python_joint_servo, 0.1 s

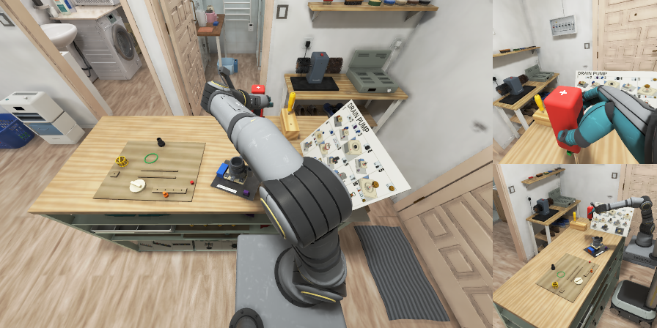R joints -76 17 -49 91 -49 68 156, 535 119 331, 77 -3 -64, -4 -100 0, 36, tips 12 14 104, 20 62 105, 5 62 105. Torso joints 591. Base. Head 0 53. Camera 14 159 675, 60 0 -80, 0 -100 0
arm.servo_j([-1.323, 0.297, -0.851, 1.591, -0.849, 1.191, 2.714])
arm.gripper.move(0.036)
arm.move_thumb(0.012, 0.014, 0.104)
arm.move_index(0.020, 0.062, 0.105)
arm.move_middle(0.005, 0.062, 0.105)
torso.move(0.591)
base.move(0.000, 0.000, 0.000)
head.move(-0.001, 0.924)

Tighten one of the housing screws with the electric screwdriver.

arm.servo_j([-1.456, 0.266, -0.807, 1.562, -0.855, 1.389, 2.771])
arm.gripper.move(0.021)
arm.move_thumb(0.015, 0.044, 0.095)
arm.move_index(0.018, 0.047, 0.101)
arm.move_middle(0.004, 0.047, 0.100)
head.move(0.001, 0.924)
